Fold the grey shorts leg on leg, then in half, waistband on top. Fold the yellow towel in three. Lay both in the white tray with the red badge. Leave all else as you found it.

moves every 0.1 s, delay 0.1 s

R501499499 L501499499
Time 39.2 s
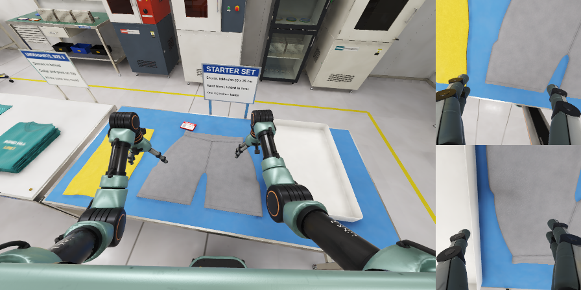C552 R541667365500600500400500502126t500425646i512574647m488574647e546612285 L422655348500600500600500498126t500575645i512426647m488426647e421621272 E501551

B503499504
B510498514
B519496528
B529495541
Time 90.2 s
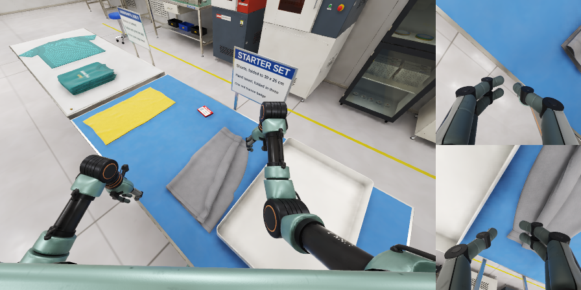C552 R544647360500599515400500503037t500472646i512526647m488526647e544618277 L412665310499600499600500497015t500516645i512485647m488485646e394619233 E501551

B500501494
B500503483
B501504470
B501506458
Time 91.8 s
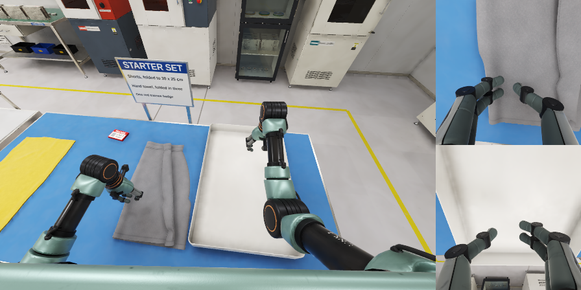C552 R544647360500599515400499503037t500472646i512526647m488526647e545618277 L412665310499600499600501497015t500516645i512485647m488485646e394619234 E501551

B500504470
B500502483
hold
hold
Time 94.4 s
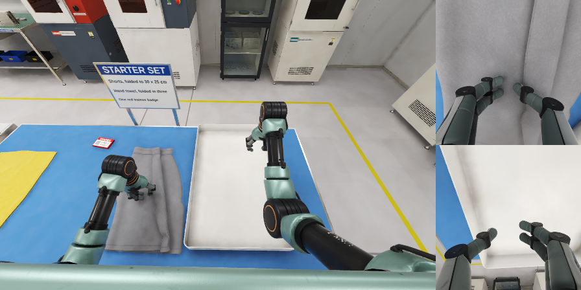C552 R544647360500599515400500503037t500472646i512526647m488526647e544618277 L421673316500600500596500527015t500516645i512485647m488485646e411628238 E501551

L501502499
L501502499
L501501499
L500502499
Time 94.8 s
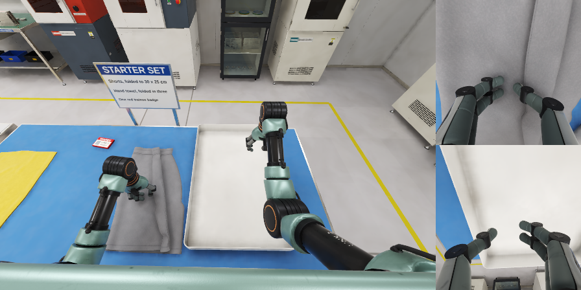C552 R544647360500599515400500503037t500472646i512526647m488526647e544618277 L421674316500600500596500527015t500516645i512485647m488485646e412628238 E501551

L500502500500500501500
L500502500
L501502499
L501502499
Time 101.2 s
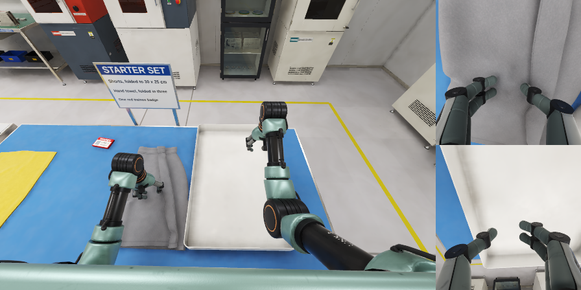C552 R544647360500599515400500503037t500472646i512526647m488526647e544618277 L427671318500600500596500527040t500529645i512473646m488472646e421631240 E501551

L494490489500502500500
L490491479500504499500m500499500
L486491470500506499500
L484492463500507500500t500501500i500498500m500498500
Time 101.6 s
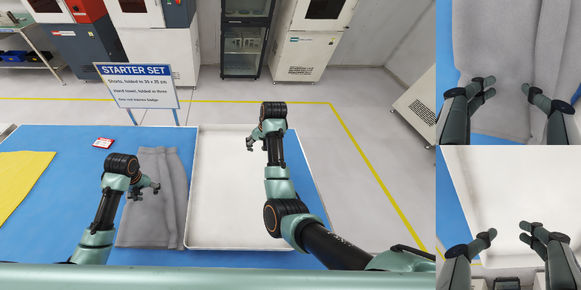C552 R544647360500599515400499503037t500472646i512526647m488526647e544618277 L424667313500600500597500524043t500531645i512471646m488471646e414629237 E501551

L484493461500508500500
L486495464500508499500
L489497469500507499500
L491499473499506500500
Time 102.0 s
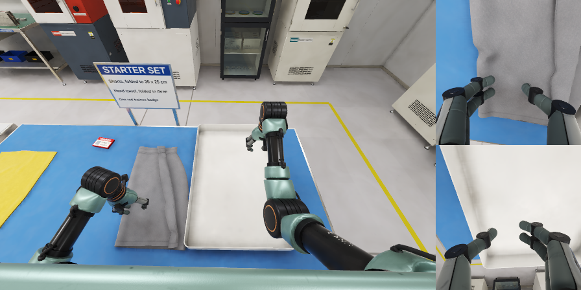C552 R544647361500599515400499503037t500472646i512526647m488526647e545618278 L417664296500600501599500512045t500531645i512469646m488469646e386612221 E501551

L493500475499505500500
L494500476500505500500
L494500479500505499500
L495500482500505499500
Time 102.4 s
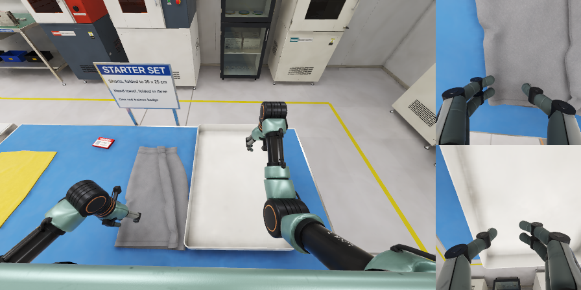C552 R544647361500599515400499503037t500472646i512526647m488526647e545618278 L414665286500600500600500504045t500531645i512469646m488469646e370591219 E501551

L496501486500504500500
L498501488500503500500
L500500492
hold
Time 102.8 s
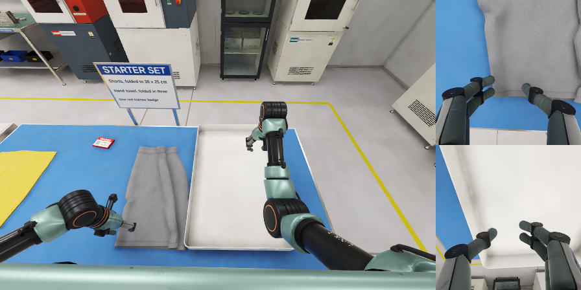C552 R544647361500599515400500503037t500472646i512526647m488526647e545618278 L412665280500600500600500498045t500531645i512469646m488469646e363577224 E501551

hold
hold
L500501498
L500503497
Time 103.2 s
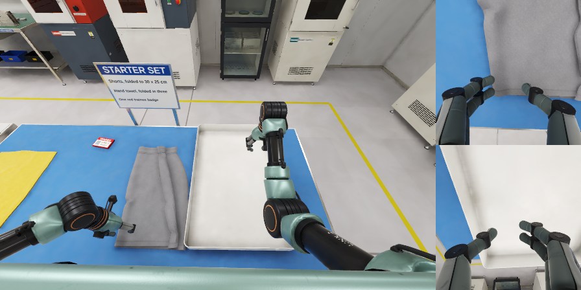C552 R544647361500599515400500503037t500472646i512526647m488526647e545618278 L412666280501600500600499498045t500531645i512469646m488469646e364578224 E501551

L499504496500498501500
L499505495
L500506495500498501500
L500507494500498501500
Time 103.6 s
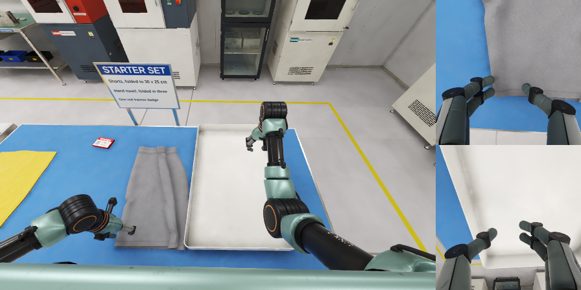C552 R544647361500599515400500503037t500472646i512526647m488526647e545618278 L412669278500600500600500501045t500531645i512469646m488469646e366583219 E501551

L499506495500498500500
L499506495500498500500
L499505496500498501500
L500504497
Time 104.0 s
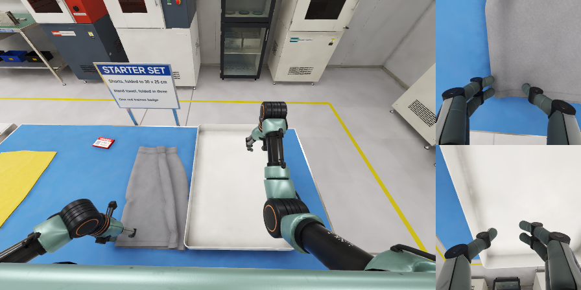C552 R544647361500599515400500503037t500472646i512526647m488526647e545618278 L411672277499600499600501504045t500531645i512469646m488469646e369586216 E501551

hold
hold
L501499499
hold
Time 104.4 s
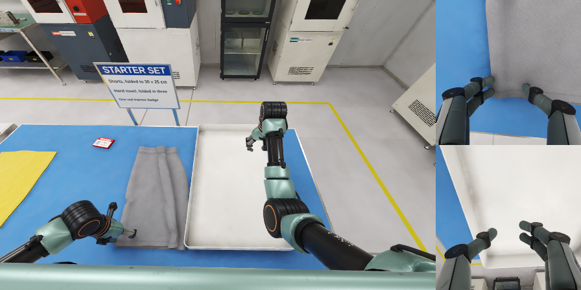C552 R544647361500599515400500503037t500472646i512526647m488526647e545618278 L411672277499600499600501504045t500531645i512469646m488469646e370587215 E501551

hold
L501500499
L501501499
L501502499
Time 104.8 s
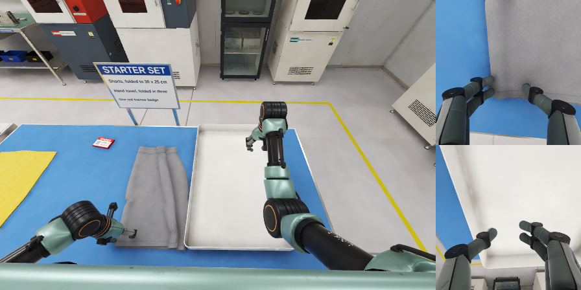C552 R544647361500599515400500503037t500472646i512526647m488526647e545618278 L411673276499600500600501504045t500531645i512469646m488469646e371589214 E501551

L501502499
L501502499501499500500
L500501499
L500502499
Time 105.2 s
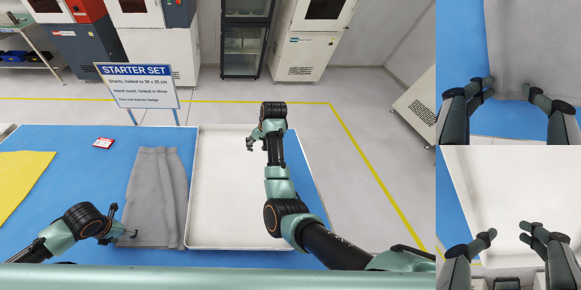C552 R544647361500599515400500503037t500472646i512526647m488526647e545618278 L411674277499600500600501505045t500531645i512469646m488469646e372590212 E501551

L500502499
L501502499
L501502499
L501502499
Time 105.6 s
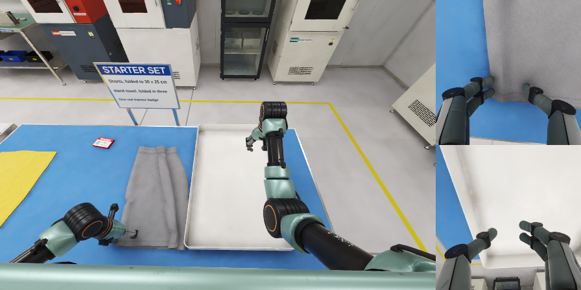C552 R544647361500599515400500503037t500472646i512526647m488526647e545618278 L411675277499600500600501505045t500531645i512469646m488469646e373592211 E501551

L500499499t500501501
hold
hold
hold
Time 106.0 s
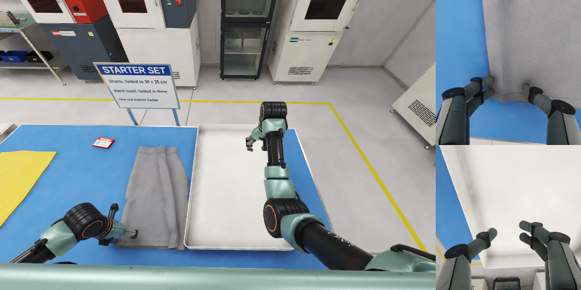C552 R544647361500599515400500503037t500472646i512526647m488526647e545618278 L411675277499600500600501505045t500531645i512469646m488469646e373592211 E501551

hold
Lt500502500
hold
hold
Lt500502501
L501501499
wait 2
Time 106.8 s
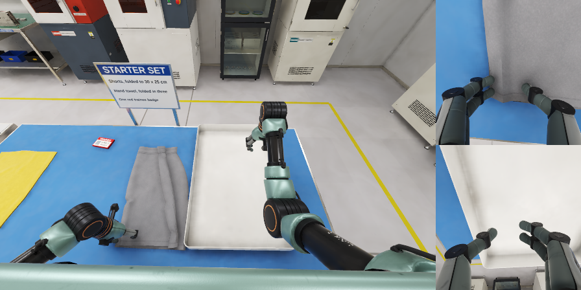C552 R544647361500599515400500503037t500472646i512526647m488526647e544618278 L411675277499600500600501505045t500531645i512469646m488469646e373592211 E501551

Lt500499500
Lt500494499i500504500m500504500
L501501499t500488497i500509498m500509498
L502500499t500481494i500515497m500515497
L502500498t500479493i500517496m500517496
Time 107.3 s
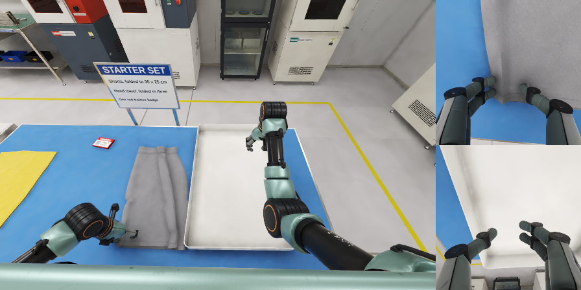C552 R544647361500599515400500503037t500472646i512526647m488526647e544618278 L412675277499600500600501505027t500521643i512476645m488477645e374594210 E501551

L502500499t500485495m500513497
L502500499t500492499i500508499m500508499
L502501499t500499502i500503501m500503501
L502501499t500501502i500501501m500501501
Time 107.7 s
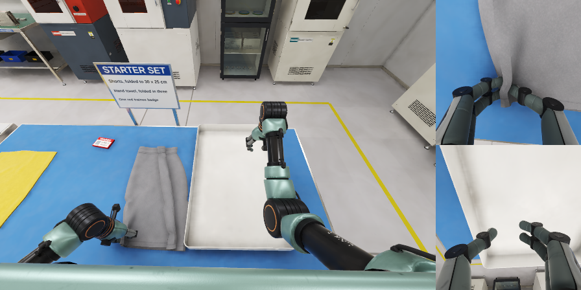C552 R544647361500599515400500503037t500472646i512526647m488526647e545618278 L412676277499600500600501505006t500509640i512486644m488486644e377596209 E501551

L502501499t500505503i500499501m500499501
L502502499t500508504i500497502m500497502
L502502499t500509504i500496502m500496502
L502501499t500505503
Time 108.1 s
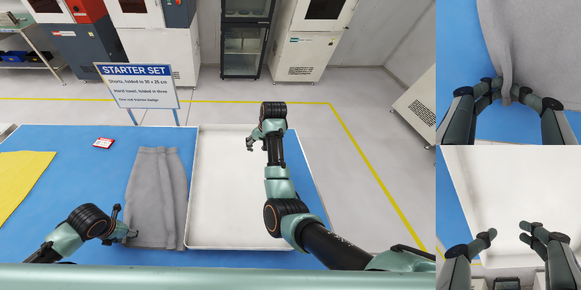C552 R544647361500599515400499503037t500472646i512526647m488526647e544618278 L413676277499600500600501505011t500513643i512485645m488485645e378597209 E501551

L502502499t500499500i500501500m500501500
L502502499t500492497i500506498m500507498
L502501499t500485494i500513496m500513496
L502501499t500484493i500514496m500514495
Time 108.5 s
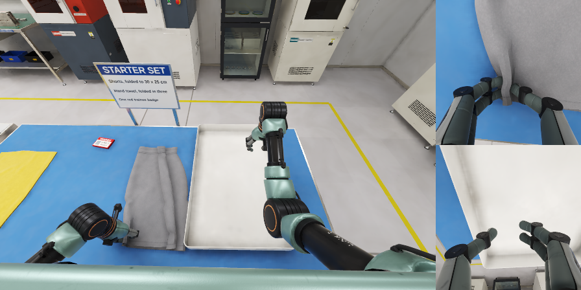C552 R544647361500599515400500503037t500472646i512526647m488526647e544618278 L414676277499600500600501505006t500510642i512487644m488487645e379599208 E501551

L502501499t500485493i500512496m500513495
L502501499i500512496m500514495
L502501499
L503501499t500486493i500513495
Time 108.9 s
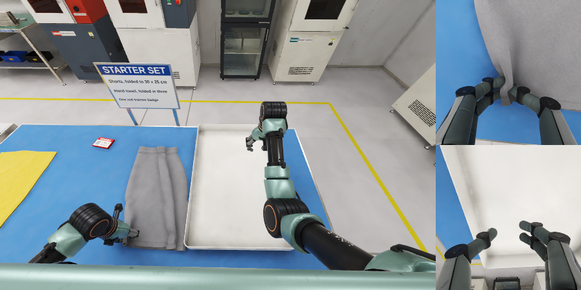C552 R544647361500599515400500503037t500472646i512526647m488526647e544618278 L414676277499600500600501505004t500509642i512488645m488487645e380600207 E501551

hold
L502502499t500485493
hold
L501501499
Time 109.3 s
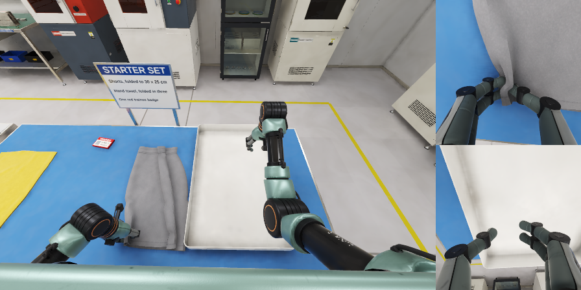C552 R544647361500599515400500503037t500472646i512526647m488526647e544618278 L415676277498600500600502505004t500509643i512488645m488488645e382601207 E501551

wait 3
L501499499
L501498499500500498500
L501497499500501497500i500513495m500514495
L501496500500501497500t500485492
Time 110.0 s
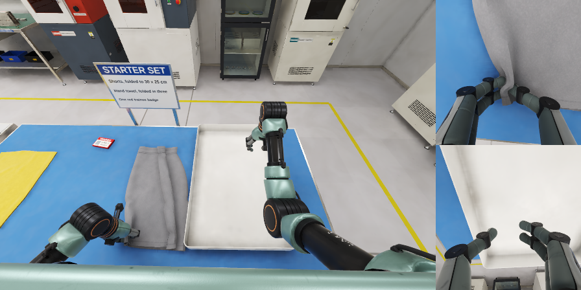C552 R544647361500599515400500503037t500472646i512526647m488526647e544618278 L415675277500600500600500505003t500508643i512488645m488488645e379598208 E501551

L501494501500501497500
L501493500500501497500t500484492i500513495
L501494500500501497500m500514494
L501494500500501498500
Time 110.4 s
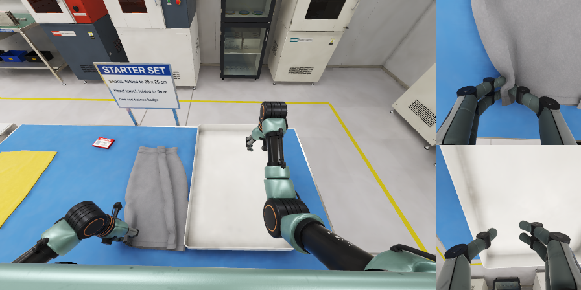C552 R544647361500599515400500503037t500472646i512526647m488526647e545618278 L415673277504600500600496503003t500508643i512489645m488489645e372591213 E501551

L501495500500501498500
L501495500500501498500
hold
hold
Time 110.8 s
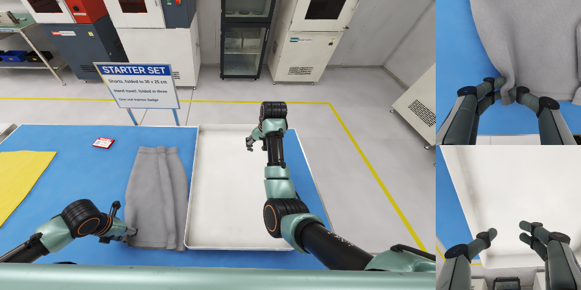C552 R544647361500599515400500503037t500472646i512526647m488526647e545618278 L416671278507600500600493502003t500508643i512489645m488489645e369586216 E501551

hold
B500501500
B500508500
L501499499 B499520500
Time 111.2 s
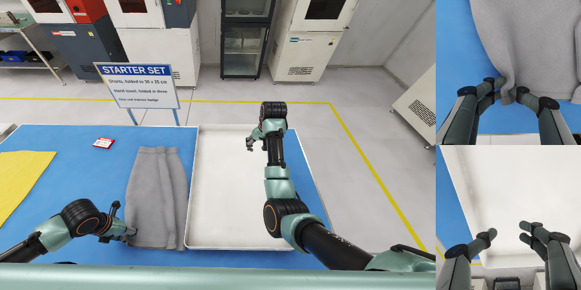C552 R543647361500599515400499503037t500472646i512526647m488526647e543618278 L415671278507600500600493502003t500508643i512489645m488489645e368586216 E501551

B499534500
B499547501
B499556501
B498561501
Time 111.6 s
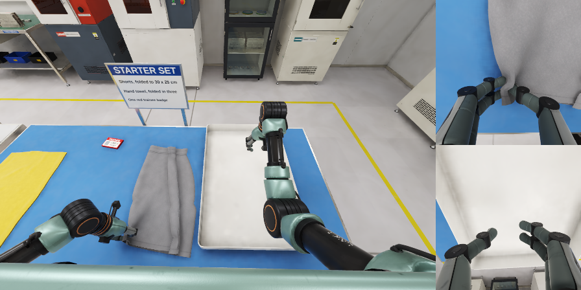C552 R543647361500599515400499503037t500472646i512526647m488526647e544618278 L415671278507600500600493502003t500509643i512489645m488489645e368586216 E501551

B498561501
B498556501
B499550501
B499542501
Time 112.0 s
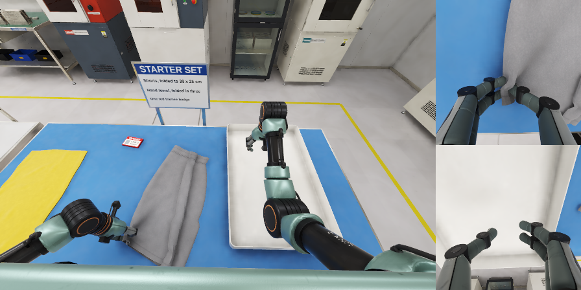C552 R544647361500599515400500503037t500472646i512526647m488526647e546618278 L416671278508600500600492502003t500509643i512489645m488489645e370587216 E501551

B499528501
B499515500
hold
hold
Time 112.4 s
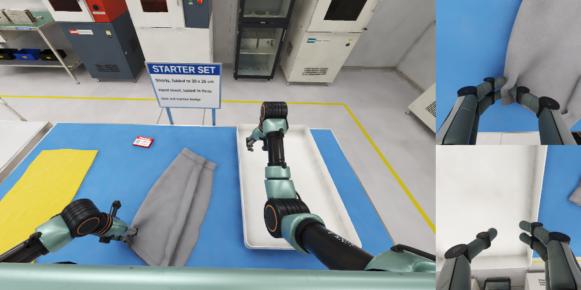C552 R545647361500599515400500503037t500472646i512526647m488526647e547618278 L417671278508600500600492502003t500509643i512489645m488489645e371587216 E501551

hold
hold
hold
hold
